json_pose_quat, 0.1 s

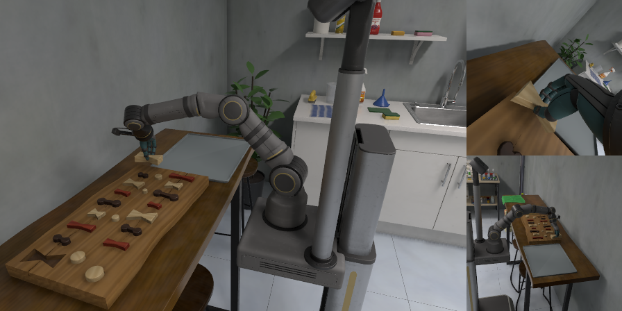R 579 -51 81, 7 1 -100, 8 -100 0, 11, tips 13 28 104, 19 51 105, 5 51 105. Base. Camera -6 851 580, 25 -87 -43, -96 -28 1
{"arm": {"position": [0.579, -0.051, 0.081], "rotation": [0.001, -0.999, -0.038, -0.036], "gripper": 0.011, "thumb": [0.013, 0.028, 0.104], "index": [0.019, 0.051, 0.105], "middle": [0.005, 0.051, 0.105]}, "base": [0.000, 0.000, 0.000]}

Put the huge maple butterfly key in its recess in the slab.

{"arm": {"position": [0.579, -0.050, 0.082], "rotation": [0.000, -0.999, -0.039, -0.036], "gripper": 0.000, "thumb": [0.013, 0.041, 0.100], "index": [0.018, 0.044, 0.103], "middle": [0.005, 0.045, 0.103]}, "base": [0.001, 0.027, 0.000]}
